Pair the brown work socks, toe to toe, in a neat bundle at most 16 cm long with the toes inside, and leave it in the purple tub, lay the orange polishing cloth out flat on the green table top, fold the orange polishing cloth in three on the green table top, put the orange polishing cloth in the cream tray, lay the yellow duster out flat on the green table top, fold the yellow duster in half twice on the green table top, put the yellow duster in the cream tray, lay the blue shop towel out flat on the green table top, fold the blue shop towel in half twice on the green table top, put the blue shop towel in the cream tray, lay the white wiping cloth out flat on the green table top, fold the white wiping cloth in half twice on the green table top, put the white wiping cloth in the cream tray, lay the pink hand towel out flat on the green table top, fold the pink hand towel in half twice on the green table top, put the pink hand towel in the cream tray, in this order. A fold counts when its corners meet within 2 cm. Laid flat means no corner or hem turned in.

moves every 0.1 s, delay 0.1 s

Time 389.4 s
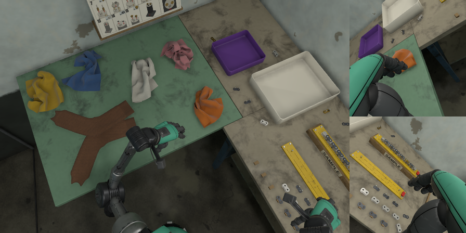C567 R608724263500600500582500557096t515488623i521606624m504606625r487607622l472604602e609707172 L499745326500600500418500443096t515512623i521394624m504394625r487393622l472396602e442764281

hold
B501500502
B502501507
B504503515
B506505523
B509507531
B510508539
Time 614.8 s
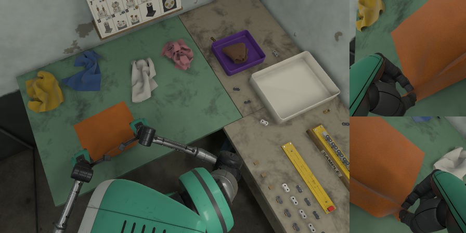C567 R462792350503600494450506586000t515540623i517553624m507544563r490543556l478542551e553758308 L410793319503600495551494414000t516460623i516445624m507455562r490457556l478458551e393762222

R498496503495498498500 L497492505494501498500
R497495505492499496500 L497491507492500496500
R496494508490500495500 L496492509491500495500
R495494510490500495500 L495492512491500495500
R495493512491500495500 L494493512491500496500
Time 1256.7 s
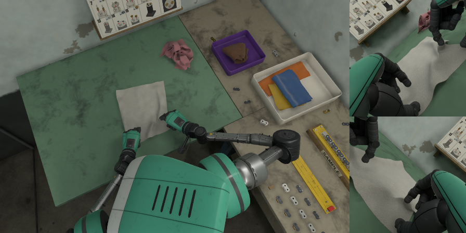C567 R492796366460586531431449552018t516524624i515569626m506543574r490540566l478540559e605736322 L461796349505587548493549413016t515475624i515431625m506457574r490460566l478461560e409777234

R497502482 L497503482499499500500
R497501483499499500500 L497502481
R497501482499499500500 L497502482
R498502482499499499500 L497502482500499501500t499508501
R498502482499499499500 L498502482e495494485
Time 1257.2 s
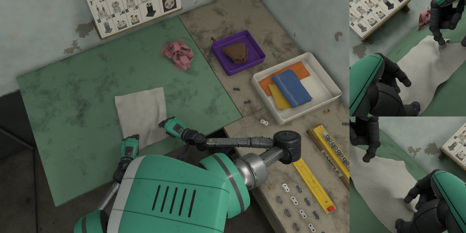C567 R491796357460587530430451552017t515524624i515569626m506543574r490540566l478540559e606736320 L460796341504588548494548413016t515475624i515431625m506457574r490460566l478461560e407775226

R498502483499499499500 L498503482499499500500
R497502483 L497502483
R497502482500499499500 L497502483499499500500
R497502482499499499500 L497502482
R497502482t502495501 L497502482t499508501
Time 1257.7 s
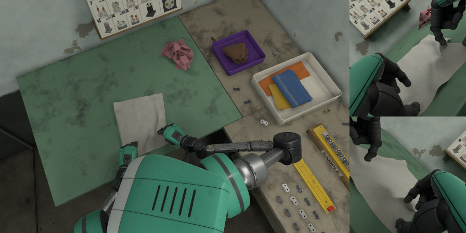C567 R490796348462588528428452551017t514524624i515569626m506543574r490540566l478540559e606737319 L459796332503588548495548412017t515476624i515431625m506457574r490460566l478461560e405772218

R498502487499499500500 L498502486
hold
hold
hold
R499496500 L499497500t500507501
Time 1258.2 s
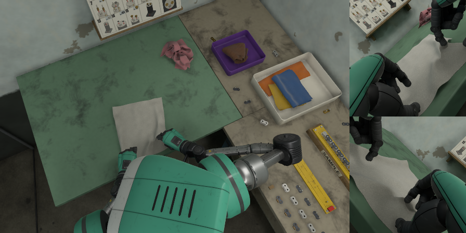C567 R489797344462588527428453551016t515525624i515569626m506543574r490540566l478540559e606738319 L458796328503588547495548412017t514476625i515431625m506457574r490460566l478461560e404770215

R498491501 L499493500
R497489503t501495501 L500491501501500500500
R497490504t499502500 L501491502502500500500t501497500
R494491508500497500500t499504499 L501493502502500500500t501494499
R490491514500495499500 L502495503502500500500
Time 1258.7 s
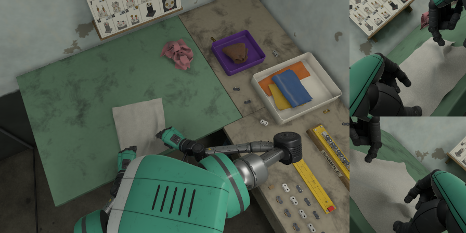C567 R488792345461588526427453550020t516522625i515569626m506543574r490540566l478540559e606736320 L458793328503587549495549413020t515479625i515431625m506457574r490460566l478461560e404770216

R483493523500494499500 L503497504502500500500t500496499
R476494531500494500500t500501500 L504498505502501500500
R471495537500494500500 L504498505502501500500
R469495540500494500500e473512526 L505498506502501500500
R469496539500494500500 L505498506
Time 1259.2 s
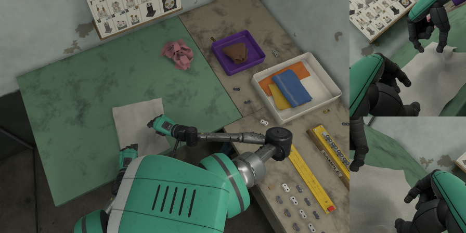C567 R476790361460589522422454542017t516524625i515569626m506543574r490540566l478540559e597743329 L460791331504586552494552415017t515476624i515431625m506457574r490460566l478461560e406772217

R469497536500494500500 L505499506502501500500
R470500531499494499500 L505501506
R470501528500495499500 L505501506502500499500
R469504526500496500500 L505501507
R468507524500496500500 L505502507501501500500
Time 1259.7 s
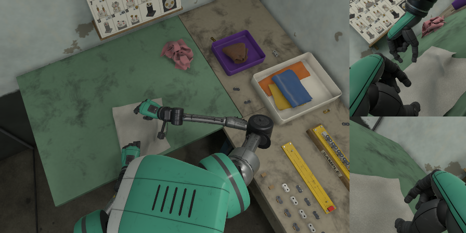C567 R460790376459589518418455535017t516524625i515569626m506543574r490540566l478540559e581744341 L463791334504584554494554416017t515476624i515431625m506457574r490460566l478461560e408774220

R469508522500496500500 L504503507501501500500
R472508519500496499500 L504504507502501500500
R478508514500496499500 L503504505
R485507510500496500500 L502504503501501500500
R493506505500497500500 L501504501
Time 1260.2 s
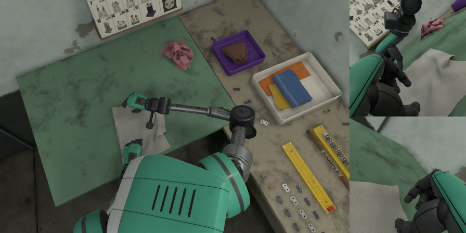C567 R447794384458590514415456528017t516524625i515569626m506543574r490540566l478540559e567742349 L465793337505583556492556417017t515476624i515431625m506457574r490460566l478461560e410776222

R498505501 L501505500
R501506499 L500506500
R501506499 L500506500
R500504500 L500505500
R499503500 L500504500
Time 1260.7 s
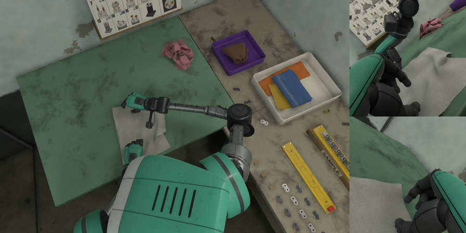C567 R447797385458590514414456527017t516524625i515569626m506543574r490540566l478540559e566742350 L465796338505583556492556418016t515475624i515431625m506457574r490460566l478461560e411776221

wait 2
Lt500503501
Rt500499500
Rt499499500
Lt500504501
hold
R497501499 L497501499500499500500t500505500
R490500496t500498500 L492501497
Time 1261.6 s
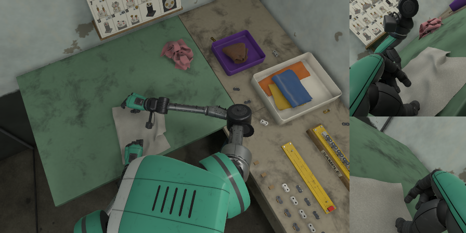C567 R446797385458590514414456528016t515525624i515569626m506543574r490540566l478540559e565742349 L465796337505583556493556417015t515474624i515431625m506457574r490460566l478461560e411776221

R485500493500499500500t500498500 L488501495500499500500t500506501
R482501492500498500500 L486501494500498500500t499505501e490492492
R482500492 L486501493
R483500492500498500500t501498501 L485501493500498500500t498506501
R483500492 L485501494
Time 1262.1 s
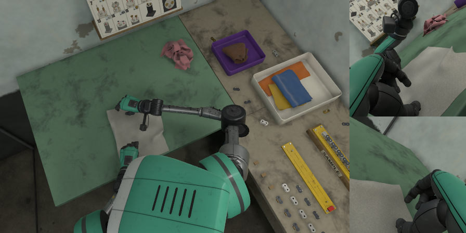C567 R438797381458590512414457525017t514525624i515569626m506543574r490540566l478540559e559745350 L458796334504583556495556417016t516475624i515431625m506457574r490460566l478461560e407772216

R482500492 L485502494500498501500
R482501492500499500500 L484502494t497505501
R482501492500498500500 L484502493500498500500
R482501493 L484502493
R482501493500498501500 L484503493500498500500t497506500
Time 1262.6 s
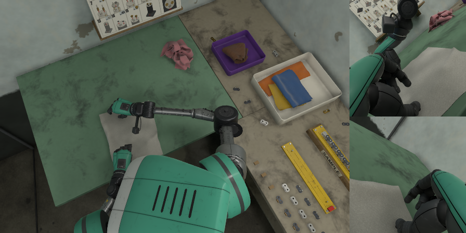C567 R430797377458590511413457523017t514524625i515569626m506543574r490540566l478540559e552747350 L451796331503583556497556418016t516475625i515431625m506457574r490460566l478461560e404768211

R482501492 L484502494
R481501492501498500500t502498500 L484502493500498501500
R481501492 L484502493t497507501
R481501492500499500500 L483502493499498500500
R482501492500499500500 L483501493499498500500t498507501
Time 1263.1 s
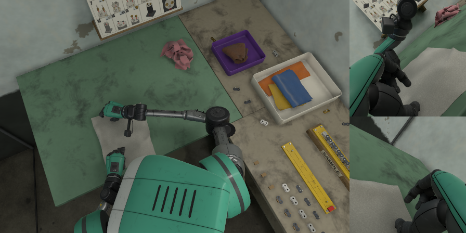C567 R421797372458590510412456521017t515524624i515569626m506543574r490540566l478540559e544749349 L444796328501583556499556417016t515475624i515431625m506457574r490460566l478461560e401763207

R481501493500498500500 L483502493
R481501493 L484502494500498501500t498507501
R481501492500499501500e483499499 L483502493500498500500e493488492
R481501492500499501500t500499501 L483502493500498500500
R481501492500498500500 L482502493500498500500
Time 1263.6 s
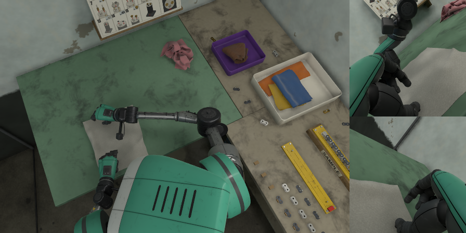C567 R411797368457590509412456518017t516524624i515569626m506543574r490540566l478540559e535748349 L436796324500583556502556417017t515476624i515431625m506457574r490460566l478461560e397756202

R480502492500498500500 L482503494500498501500
R481502492 L482503494500498501500
R481501493500499500500 L482503493500498500500
R480501493500499500500t501497500 L481502493500497500500
R479501493500498501500 L481502493t498508500
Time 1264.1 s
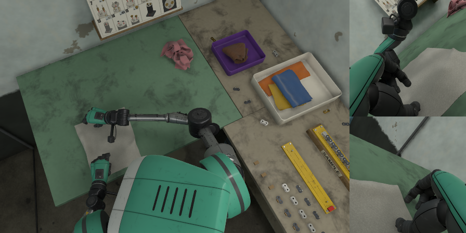C567 R402797364457590508411457516017t515525625i515569626m506543574r490540566l478540559e526747347 L428796321498582557505557418016t515475625i515431625m506457574r490460566l478461560e396750198

R480502492 L481502493499498501500e495486494
R481501493500499500500t501497500 L481502493499498501500
R480501492500499500500 L480502493500498500500
R480501493500498500500 L480503493500498500500t498506501
R480501492 L480503492500497501500e501490492
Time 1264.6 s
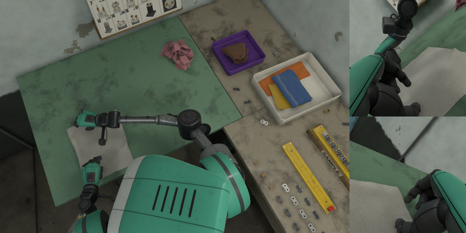C567 R392797360457590506411456514017t515524624i515569626m506543574r490540566l478540559e516745344 L419796317496583556507556418017t515476624i515431625m506457574r490460566l478461560e395744194

R484501495 L484502494
R491501497
R497501500
Rt500498501 Lt497507501
hold
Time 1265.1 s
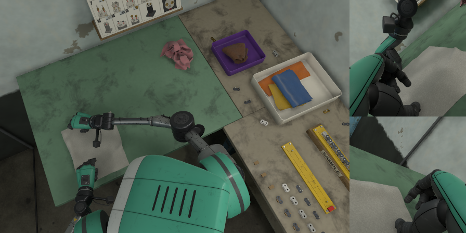C567 R388797358457590506411456513018t515524624i515569626m506543574r490540566l478540559e511744342 L415796316494583556508556418017t515476624i515431625m506457574r490460566l478461560e394741193

L498502500
Lt497506501 B500506501
B500516501
R498502500501499500500 B500529501
Rt501500500 B500538501
L495503498500500499500 B499546502
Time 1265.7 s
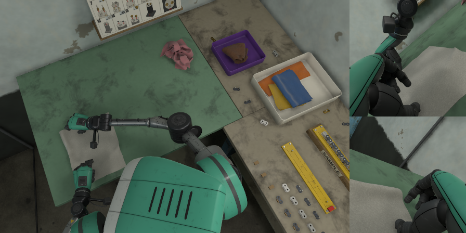C567 R381796355456590506411456512018t515523625i515569626m506543574r490540566l478540559e502743338 L408796312494583556508556418017t515476625i515431625m506457574r490460566l478461560e386741188

L497503499 B499551503
B499553503
L499502500 B500551502
B500546502
B500538502
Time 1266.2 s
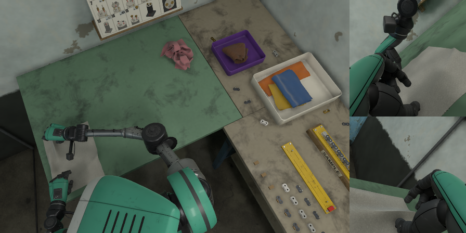C567 R357797342457590506411456511017t515525624i515569626m506543574r490540566l478540559e479743327 L384796300494583556510556418016t515475624i515431625m506457574r490460566l478461560e364741176

Rt500498501 Lt498508501 B500528501
B500516500
Lt498509501
Lt497509501
Rt501497500
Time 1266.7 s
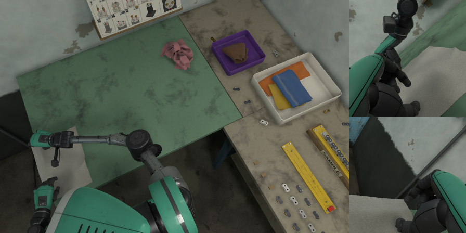C567 R348797337457590506411456511016t515526625i515569626m506543574r490540566l478540559e472743323 L375796295494583556510556418016t515475625i515431625m506457574r490460566l478461560e357741172

hold
Rt500496500
Lt500508500
Rt500496500
hold
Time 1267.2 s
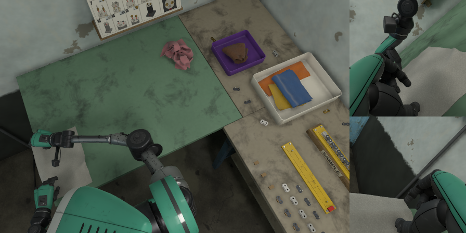C567 R348797338457590506411456511016t515525624i515569626m506543574r490540566l478540559e472743323 L376796295494583556510556418016t514475624i515431625m506457574r490460566l478461560e357741172

hold
hold
R496500498 L496500498t500508501
R492500496 L492500497
R490500495t500497501 L490500496
R490501496 L490501496t499506501
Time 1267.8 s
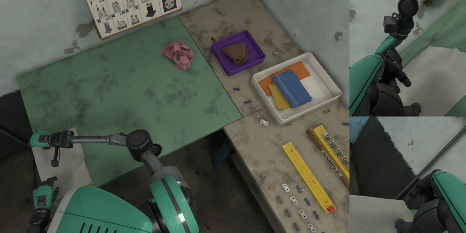C567 R347797337457590506411456511018t515523624i515569626m506543574r490540566l478540559e469743322 L374796295494583556509556418019t516478624i515431625m506457574r490460566l478461560e357740171

R493501497 L492502497t498505501
R495501498 L495502499t498504501
L496502500t497504501
Rt501499501 Lt497504501
Lt497503500
